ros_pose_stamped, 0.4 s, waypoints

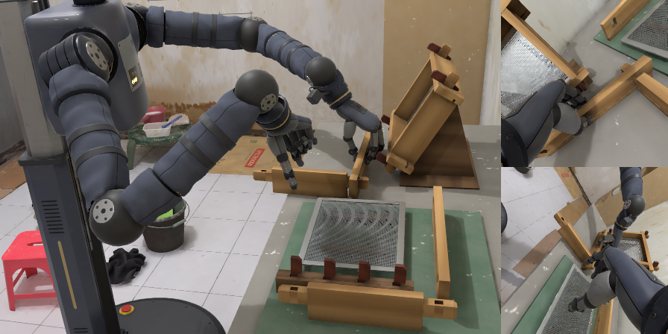R 484 -288 952, 29 -4 -96, 16 99 0, 58, tips 15 -3 125, 15 96 126, 6 44 74, -10 40 66, -22 40 59. L 643 -48 866, -1 0 -100, -92 38 1, 10, tips 15 -34 124, 20 -59 125, 4 -58 125, -12 -56 121, -27 -55 109. Camera 472 -1287 1413, -7 91 -41, 100 4 -8
right_pose: {position: {x: 0.4844, y: -0.2876, z: 0.9522}, orientation: {x: 0.081, y: 0.985, z: -0.010, w: 0.149}}
right_gripper: {position: 0.0584}
right_thumb: {thumb_x: 0.0150, thumb_y: -0.0035, thumb_z: 0.1249}
right_index: {index_x: 0.0152, index_y: 0.0958, index_z: 0.1263}
right_middle: {middle_x: 0.0060, middle_y: 0.0440, middle_z: 0.0736}
right_ring: {ring_x: -0.0099, ring_y: 0.0403, ring_z: 0.0659}
right_little: {little_x: -0.0215, little_y: 0.0395, little_z: 0.0594}
left_pose: {position: {x: 0.6430, y: -0.0482, z: 0.8660}, orientation: {x: 0.556, y: -0.831, z: -0.003, w: 0.006}}
left_gripper: {position: 0.0099}
left_thumb: {thumb_x: 0.0149, thumb_y: -0.0336, thumb_z: 0.1236}
left_index: {index_x: 0.0205, index_y: -0.0591, index_z: 0.1247}
left_middle: {middle_x: 0.0037, middle_y: -0.0579, middle_z: 0.1249}
left_ring: {ring_x: -0.0124, ring_y: -0.0565, ring_z: 0.1211}
left_little: {little_x: -0.0270, little_y: -0.0549, little_z: 0.1090}

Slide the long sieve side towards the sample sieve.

right_pose: {position: {x: 0.4812, y: -0.3271, z: 0.9487}, orientation: {x: 0.090, y: 0.986, z: -0.008, w: 0.139}}
right_gripper: {position: 0.0544}
right_thumb: {thumb_x: 0.0148, thumb_y: -0.0014, thumb_z: 0.1246}
right_index: {index_x: 0.0152, index_y: 0.0935, index_z: 0.1259}
right_middle: {middle_x: 0.0060, middle_y: 0.0437, middle_z: 0.0741}
right_ring: {ring_x: -0.0098, ring_y: 0.0403, ring_z: 0.0659}
right_little: {little_x: -0.0211, little_y: 0.0395, little_z: 0.0598}
left_pose: {position: {x: 0.6383, y: -0.0475, z: 0.8658}, orientation: {x: 0.562, y: -0.827, z: -0.003, w: 0.006}}
left_gripper: {position: 0.0000}
left_thumb: {thumb_x: 0.0177, thumb_y: -0.0652, thumb_z: 0.1087}
left_index: {index_x: 0.0203, index_y: -0.0406, index_z: 0.1165}
left_middle: {middle_x: 0.0046, middle_y: -0.0509, middle_z: 0.1216}
left_ring: {ring_x: -0.0122, ring_y: -0.0537, ring_z: 0.1200}
left_little: {little_x: -0.0276, little_y: -0.0549, little_z: 0.1087}
